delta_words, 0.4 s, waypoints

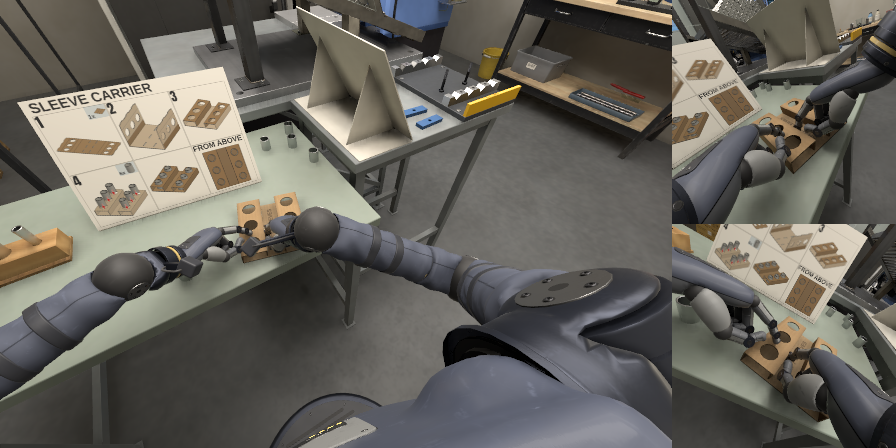R -129 524 344, -19 98 -6, -46 -4 89, 0, tips 33 78 95, 26 109 121, 6 40 64, -10 37 59, -22 37 54. L -221 514 324, 39 91 15, -8 19 -98, 0, tips 33 -78 94, 28 -110 121, 5 -40 64, -10 -38 59, -22 -37 55. Base. Camera 533, 0 77 64, 100 0 0

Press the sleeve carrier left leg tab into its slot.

R right 4 down 1 away 1 ccw 1i505501499m500499501r500500499l500500500 L down 9 near 1 tipnear 1t500500500i499506503m500500500r500501501l500500500 B500500500
